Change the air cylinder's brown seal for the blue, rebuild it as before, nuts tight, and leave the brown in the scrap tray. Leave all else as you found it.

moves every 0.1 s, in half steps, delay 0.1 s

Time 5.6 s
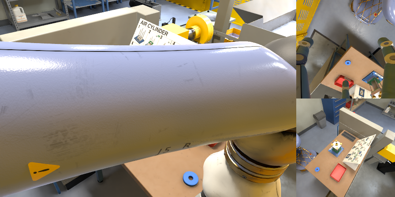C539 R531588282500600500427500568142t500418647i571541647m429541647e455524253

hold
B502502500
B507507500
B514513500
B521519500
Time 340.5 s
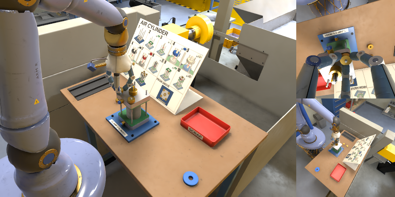C539 R478622406500600500493500600020t500482645i516510645m484509645e446523341

R502498500500406500500t500519490i476485484m523486485
R502498500500404500500t500521488i474483481m525485482
R502498500500408500500m526485482
R502498500502434500500
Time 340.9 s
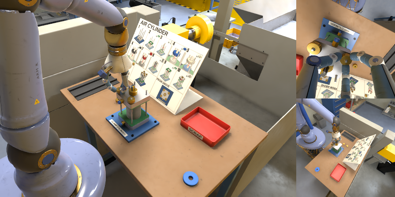C539 R478622406500600500431500572020t500483645i516510645m484510645e446524341

R500498500502472500500t500520489m525484482
R500498500500494498500
hold
Ri474484482m524484483
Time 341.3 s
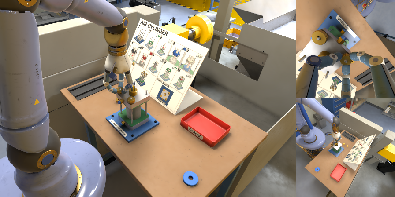C539 R478622406500600500417500556020t500483645i516509645m485510645e446523340

Rt500510495i487492493m513492493
Rt500499500i500500501m501500500
Ri501500500m499500500
R502498500t500499500i501501500m499501500
Rt500499500i501501499m499501500
Rt500497499i502501499m498501499
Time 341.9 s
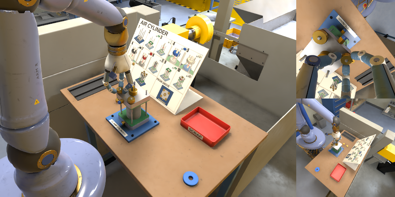C539 R479621406500600500417500556026t500480645i519511646m483511646e446523340

Rt500498500
hold
Rt500499500m499500500
Rt500497501i502501501m498501502
R500500500500524500500m497501502
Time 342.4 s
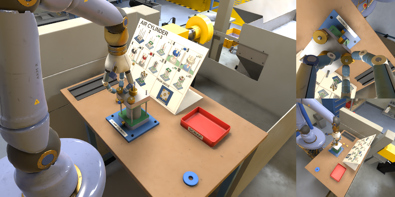C539 R479621406500600500417500556030t500477645i520512645m480512645e446523340

R498500500500562500500t500497501
R498500500500584500500
R500500500500592500500i501500500m499500500
R502500498500594500500
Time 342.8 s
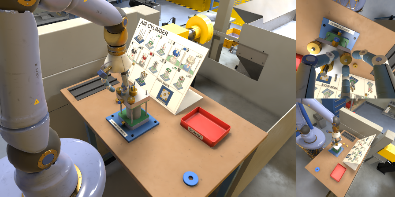C539 R478622406500600500461500592034t500475646i522513646m478513647e446523340

R500500498500592500500
R498500500500564500500
R500500500500528500500
hold
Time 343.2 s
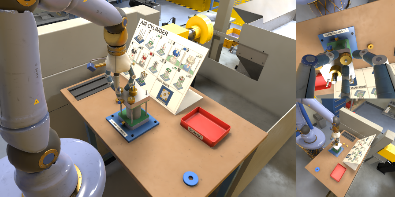C539 R478622406500600500507500600035t500475646i522513646m478513646e446523341

hold
hold
Rt500504500i496498500m504498500
hold
Rt500504500m504498500
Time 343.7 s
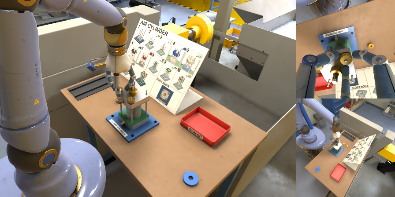C539 R478622406500600500507500600030t500477646i520511646m480511647e446523341

Rt500500501i499500500m501500500
Rt500510496i487492494m514492494
Rt500523488i472483481m528484481
Rt500531480i463478469m536479469
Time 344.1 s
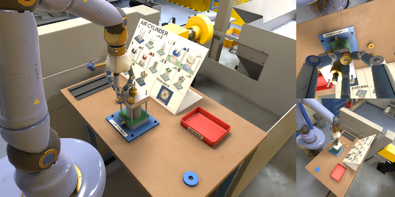C539 R478622406500600500507500600020t500482645i517510645m485509645e446523341

Rt500524486i470482477m528483478
R500498498500476500500t500517491i477486485m521488486
R500498500500440500500t500513494i481488489m517490490
R498498500500416500500t500514493i481487488
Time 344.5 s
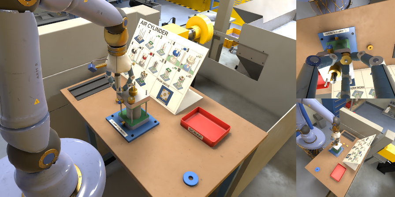C539 R478622406500600500485500599020t500482645i516511645m486508645e446523341

R498498500500406500500t500517491i478485485m521489486
R500498498500406500500t500519490i476483483m524488484
R500498498500410500500t500521488i474482480m527486481
R500498498500436500500i474482481m526486482
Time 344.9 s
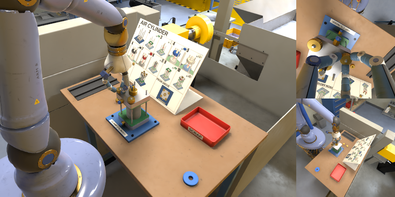C539 R478622406500600500425500566020t500482645i516510645m485508645e446523340

R500498496500472500500t500520489m526487482
hold
hold
R500500498500500500500
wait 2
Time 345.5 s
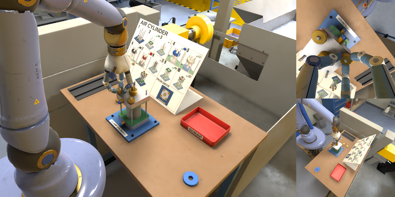C539 R478622406500600500417500555019t500483645i516511645m485508645e446523340

hold
R500500500500500500500i475481481
hold
hold
hold
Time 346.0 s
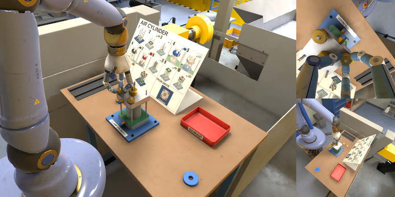C539 R478622406500600500417500555020t500482645i516510645m486508645e446523340

Rt500518491i477483484m523489485
Rt500508496i489492494m511495494
Rt500499500i500500501m500499500
Rt500499500i501500500m499500500
R500500498t500499500i501501500m499501500
Rt500498500i501501500m499501500
Rt500497500i502501500m498501500
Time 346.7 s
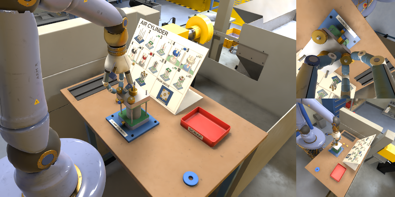C539 R478622406500600500417500555025t500480645i518512646m483510646e446523340

Ri502501499
Rt500499499i501500499m499501499
Rt500499500i501500500m498501500
R500500500500502500500t500498501i502500501m497502501
R500498500500528500500m497502501
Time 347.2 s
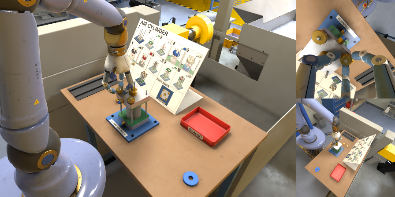C539 R478622406500600500417500556029t500477645i520512645m481511645e446523340

R500496500500566500500t500498501i502501501
R500496500500588500500m498501501
R502500500500594502500
R502500500500592502500t500499500i501500500
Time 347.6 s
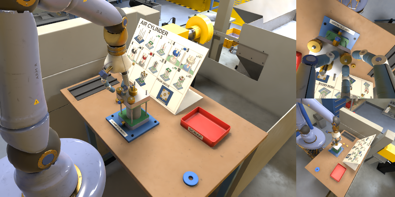C539 R478621406500600500455500589034t500475646i522513646m478513646e446523340

R500500498500588500500
R500500498500562500500
R500500500500526500500
hold
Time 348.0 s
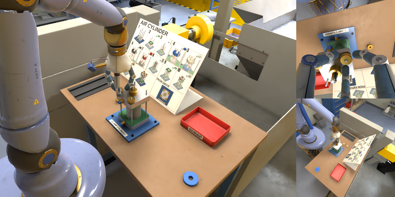C539 R478622406500600500507500600036t500474646i522513646m478513647e446523340

hold
Ri499500500m501499500
Rt500504500i496498500m505497500
hold
Rt500504500i496498500m505498500
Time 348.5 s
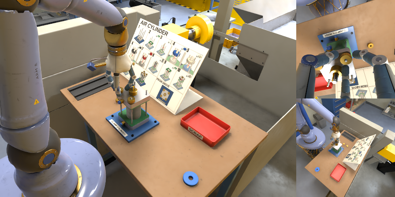C539 R478622406500600500507500600031t500476646i520512646m480511647e446523340

Rt500501500i499499500m502499499
Rt500511496i486491493m515491492
Rt500522489i473484482m527484481
Rt500526484i466481473m533481473
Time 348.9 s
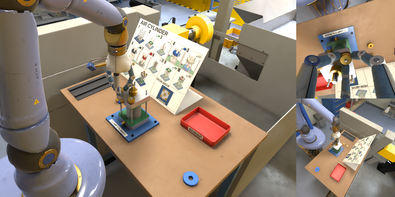C539 R478622406500600500507500600021t500481645i517509646m485508645e446523340

Rt500521488i471485480m528485480
R500498500500472500500t500519489i472485481m527486481
R502496500500434500500t500520489i471485480m528485480
R500496500500414500500i471484480
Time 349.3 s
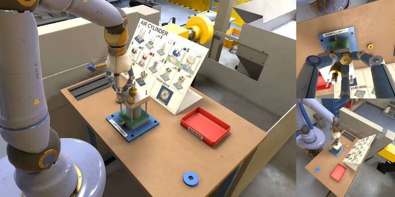C539 R478622406500600500492500600020t500483645i517509645m485508645e446523340

R500498500500406500500
R500498498500406500500
R500496498500412500500m529486480
R500498498500440500500
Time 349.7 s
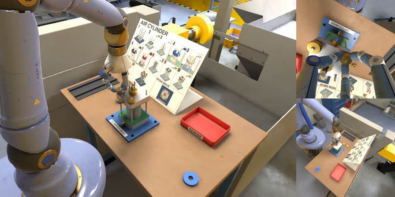C539 R478622406500600500429500571019t500483645i516510645m485507645e446523340

R500498498500474500500
hold
hold
Rt500513494i481489489m521491488
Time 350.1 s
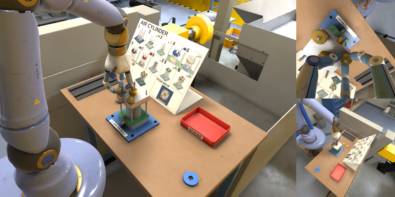C539 R478622406500600500417500556021t500482645i517510646m484508646e446523340

Rt500503499i495497498m505498498
Rt500499500i501500500m499500500
Rt500499500i501500500m499500500
Rt500498499i501500499m499500499
Rt500498499i502501499m499500499
Rt500497500m499501500
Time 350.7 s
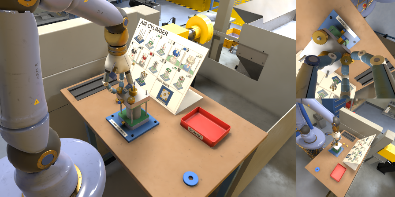C539 R478621406500600500417500556026t500480644i519511645m481509646e446523340

Rt500499500i502501500m499501500
R500500500500512500500
R500500500500546500500
R500500500500578500500t500498501i501501501m498502500
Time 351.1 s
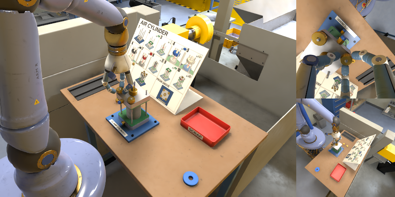C539 R478622406500600500427500568028t500479645i520512645m481510646e446523340

R500498500500592500500t500497502i502501501m498502501
R500498500500594500500t500496502m498502501
R500500500500592500500
R500500500500578500500m499501500
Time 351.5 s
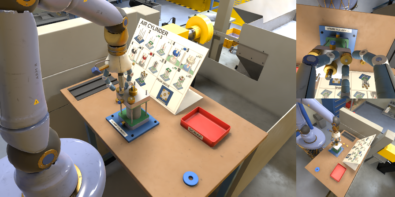C539 R478621406500600500488500599034t500475647i522513646m479512646e446523340

R500500500500542500500
R500500500500512500500
hold
hold
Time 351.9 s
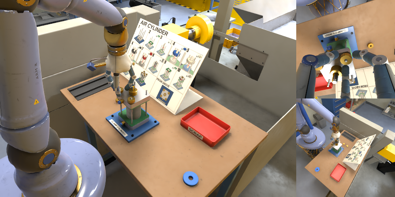C539 R478622406500600500507500600035t500475647i522513646m478513646e446523340

Rt500504500i498498500m503498500
Rt500505500i497498500m504498500
Rt500505500
Rt500503500i496498500m504498500
Rt500505498i494497498m506496498
Rt500515493i482490491m518490490
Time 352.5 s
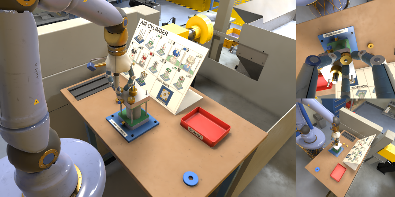C539 R478622406500600500507500600025t500480647i518510646m482510646e446523340

R500500500500490500500t500518491i479488487m521488487
R500498500500454500500t500516492i481489488m519489488
R502498500500422500500i482489489m518490489
R502498500500408500500t500516492i482487488m520490488
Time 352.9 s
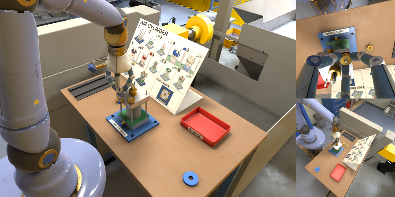C539 R478622406500600500484500599020t500482646i515511645m484508645e446523340

R502498500500406500500i482485488
R502498500500408500500
R500498500500422500500m520491488
R500498500500456500500
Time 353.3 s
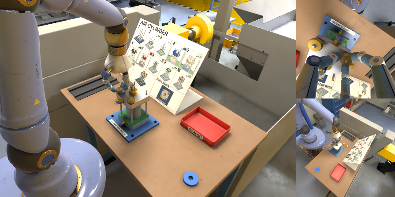C539 R478622406500600500424500566020t500483646i516511645m484508645e446523341

hold
Rt500512494i487487491m516494492
Rt500510496i489488493m514496494
Rt500510495
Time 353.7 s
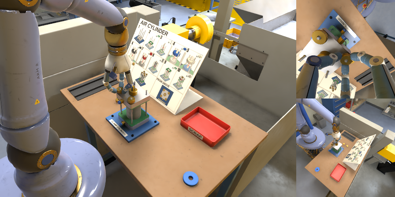C539 R478622406500600500417500556020t500482646i516511645m484508645e446523341

Rt500510496i489490493m512495494
Rt500505498i495495497m506497497
Rt500500499i499500500m500499500
R500498498t500499500i500501500m499500500
Rt500498500i501501500m499501500
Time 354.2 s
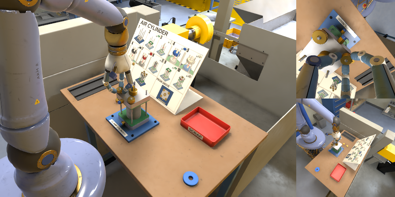C539 R478621406500600500417500556024t500481646i518512646m483509646e446523340

Rt500498500i502501500m499501500
Rt500497500i503501500m498502500
Rm497501499
Rt500498500i501500500
Rt500498500i501500500m498501500
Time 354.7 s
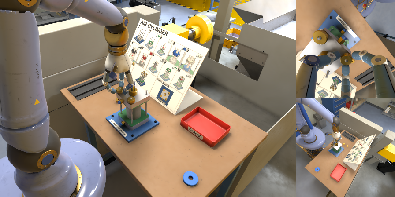C539 R478621406500600500417500556031t500477646i520513646m480511645e446523340

Rt500497500i501500500m498502501
R500500500500528500500i502500500
R500500500500564500500
R498500500500586500500
R498500500500594500500
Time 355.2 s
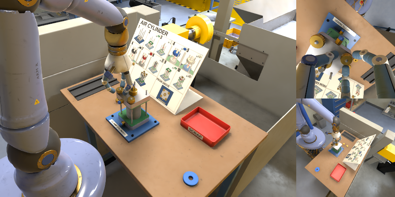C539 R478622406500600500439500579035t500474646i522513646m478513646e446523340

R500500498500594500500
R502500498500590500500
R502500500500562500500
hold
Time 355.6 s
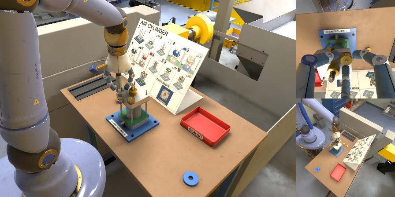C539 R478622406500600500502500600035t500474646i522513646m478513646e446523340

R500500500500504500500
hold
Rt500500501
Rt500504501i497498501m503498501
hold
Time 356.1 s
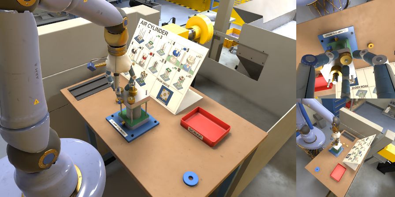C539 R478622406500600500507500600035t500474647i522513646m478513646e446523340

Rt500506500i496498500m504498500
Rt500503499i497498499m503498499
Rt500512495i486492493m514492493
Rt500517491i478487487m522487487
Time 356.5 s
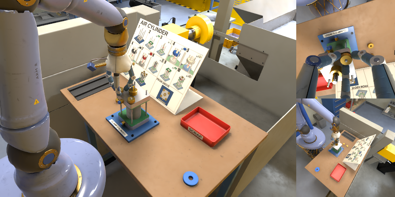C539 R478622406500600500507500600025t500480646i519511647m483510646e446523340

R500498500500472500500t500512494i483490491m515491492
R500498500500434500500t500511495m514492493
R500498500500414500500m515493492
R500498500500406500500t500513493i481489489m517492490
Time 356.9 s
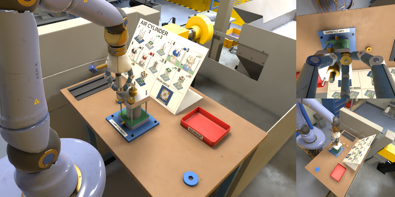C539 R478622406500600500475500597021t500482645i517510646m484508645e446523340

R500498500500406500500t500515493i480487488m520490489
R500496500500412500500t500516492i479487487m521490488
R500496500500438500500
R500498500500474500500t500515493i480488488m520491488
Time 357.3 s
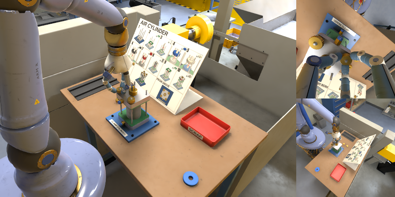C539 R478622406500600500421500561020t500483645i517510646m484508645e446523340

Rt500514493m520491489
hold
Rt500513493i481488489m519492489
Rt500513494i482489490m518492490
R500496498
hold
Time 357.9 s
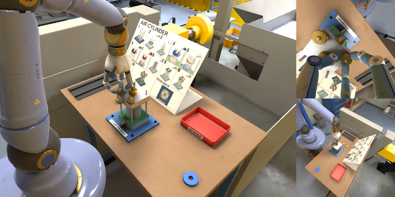C539 R478622406500600500417500556021t500483646i517510646m484509646e446523340

hold
Rt500508496i488493494m512495494
Rt500502499i497498499m503499499
Rt500499500i501500500m499500500
Rt500499500i501500500m499500500
Rt500498500i502501500m499501500
R500498500t500498500m499501500
Rt500496500i503502500m497502500
Ri502501500
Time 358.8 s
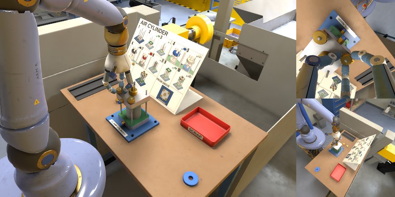C539 R478621406500600500417500556027t500480646i520511646m481510646e446523340

Rt500497500
Rt500497500i501501500m498501500
R500500500500510500500m499501500
R500500500500546500500m499501500
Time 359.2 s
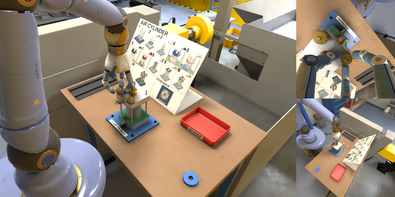C539 R478621406500600500418500557033t500475646i521513647m479512646e446523340

R500500500500578500500t500499501i501500500
R498498500500590500500
R498498500500594500500
R500500500500592500500
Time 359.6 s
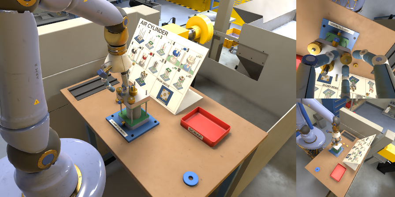C539 R478621406500600500462500593035t500474647i522513647m478512646e446523340

R502500500500578500500
R502500500500544500500
R500500500
hold
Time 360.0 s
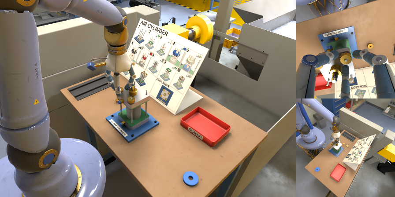C539 R478621406500600500508500600036t500474647i522513647m478512646e446523340

hold
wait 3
R500502500
hold
hold
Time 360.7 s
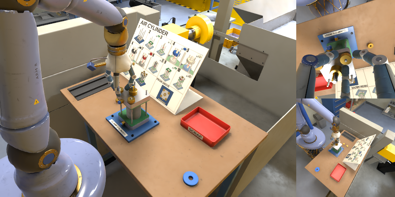C539 R478622406500600500507500600035t500474647i522513647m478512646e446523340

Rt500502500i499500500m501500500
Rt500506500i496498500m504498500
hold
Rt500505500i496497500m504498500
Rt500503499i497498499m502499499
Rt500510495i488493494m511494494
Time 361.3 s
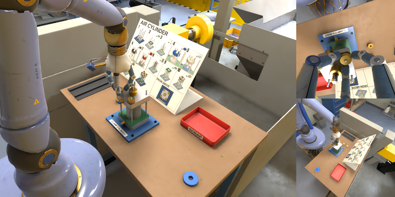C539 R478621406500600500507500600026t500480647i518511647m482510646e446523340

Rt500512494i486492492m514492493
R500498500500472500500t500509496i490494495m509494496
R500496500500436500500t500512494i485492492m514492493
R502496500500414500500t500515493i482489490m518490490
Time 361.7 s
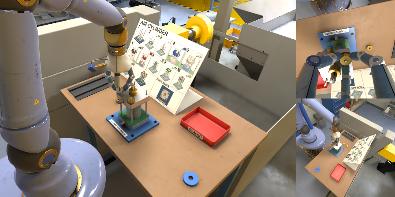C539 R478622406500600500484500599021t500482646i516510645m484509645e446523340

R502498500500406500500t500517492i480487488m520488488
R502498500500406500500t500519490i478486486m522487486
R502498500500410500500
R502498500500438500500i479487486
